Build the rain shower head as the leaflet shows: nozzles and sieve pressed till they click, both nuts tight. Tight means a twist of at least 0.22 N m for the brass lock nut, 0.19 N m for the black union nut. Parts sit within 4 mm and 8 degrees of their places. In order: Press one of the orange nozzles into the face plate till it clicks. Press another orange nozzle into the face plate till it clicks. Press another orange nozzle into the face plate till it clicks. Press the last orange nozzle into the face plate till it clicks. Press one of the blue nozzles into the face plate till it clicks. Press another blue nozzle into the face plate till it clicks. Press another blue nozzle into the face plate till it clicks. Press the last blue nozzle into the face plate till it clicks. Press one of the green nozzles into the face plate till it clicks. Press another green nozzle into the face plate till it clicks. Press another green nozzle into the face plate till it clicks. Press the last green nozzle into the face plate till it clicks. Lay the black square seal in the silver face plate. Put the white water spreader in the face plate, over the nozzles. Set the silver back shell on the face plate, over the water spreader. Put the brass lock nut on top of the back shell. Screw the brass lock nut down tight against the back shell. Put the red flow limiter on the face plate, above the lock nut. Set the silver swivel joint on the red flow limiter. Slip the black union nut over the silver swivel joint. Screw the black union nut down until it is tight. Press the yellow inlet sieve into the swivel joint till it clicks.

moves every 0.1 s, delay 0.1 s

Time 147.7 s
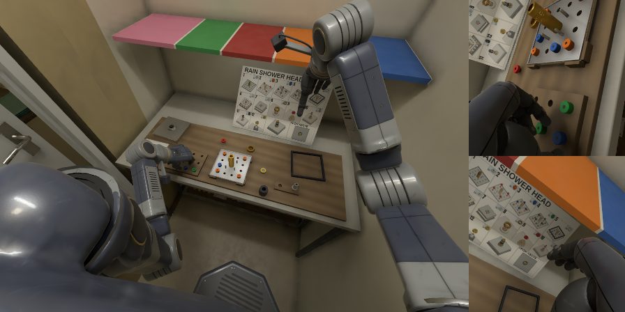C553 R548583365500600500538500592096t515488623i521606624m504606625r487607622l472604602e573584294 L444664363486597522415499447018t515476625i515429625m506456574r490460566l478461559e451637272

L501504499
L501503499
L500502499
hold
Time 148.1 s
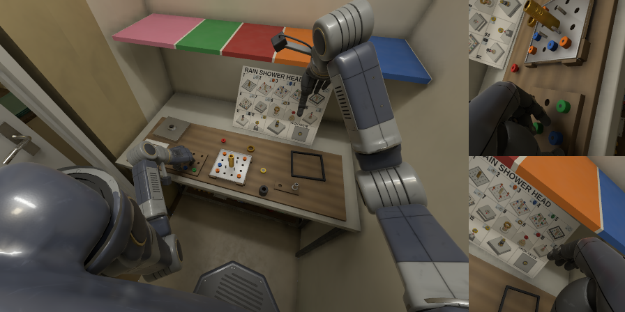C553 R548583365500600500538500592096t515488623i521606624m504606625r487607622l472604602e573584294 L444666363486597522415500447018t515476625i515429625m506456574r490460566l478461559e451637272

L500500498
L501500498
L501500499
L501501499
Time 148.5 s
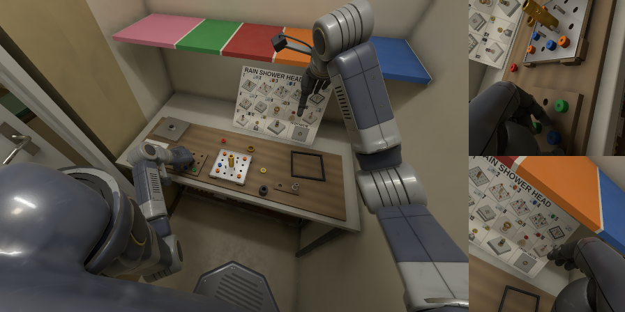C553 R548583365500600500538500592096t515488623i521606624m504606625r487607622l472604602e573584294 L444667363486597522415500447018t515477625i515430625m506456574r490460566l478461559e451637271

hold
L500499499
hold
Lt500500499
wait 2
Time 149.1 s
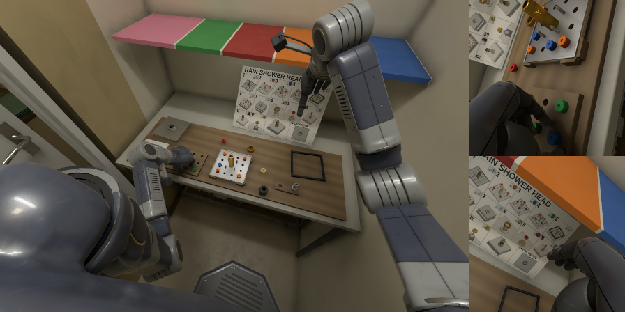C553 R548583365500600500538500592096t515488623i521606624m504606625r487607622l472604602e573584294 L444667363486597522415500447018t515476624i515430625m506456574r490460566l478461559e451637272

hold
Lt500496500i500504500
hold
Li500504500
L500499499t499497500i500505500
hold
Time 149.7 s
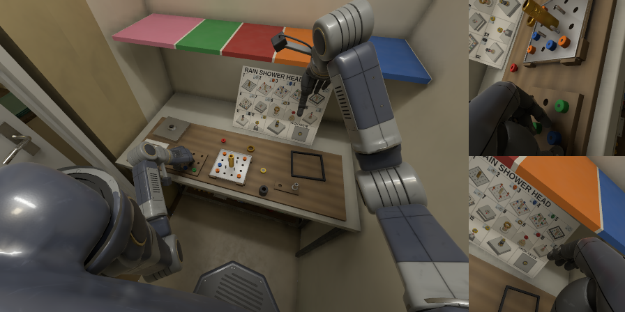C553 R548583365500600500538500592096t515488623i521606624m504606625r487607622l472604602e573584294 L444667363486597522415500447013t515473624i515432625m506456574r490460566l478461559e451637272

Lt500497500i501505500
Lt500497500i500505500
Li500505500
Lt500497500i500505500
